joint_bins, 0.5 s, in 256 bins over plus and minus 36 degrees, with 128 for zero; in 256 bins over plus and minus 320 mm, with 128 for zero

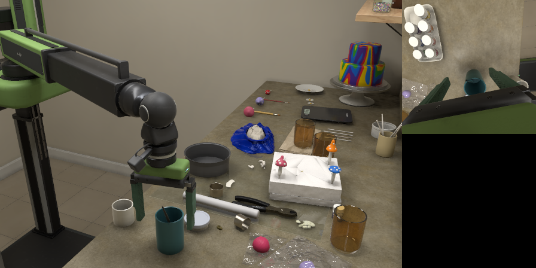R joints 26 375 0 -88 57, 863 -393 117, 3 -1 -100, -99 -12 -2, 110. Torso joints 783. Camera 1236 -1020 638, -38 84 -40, 91 41 0

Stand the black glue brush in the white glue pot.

128 128 128 128 130 162 128
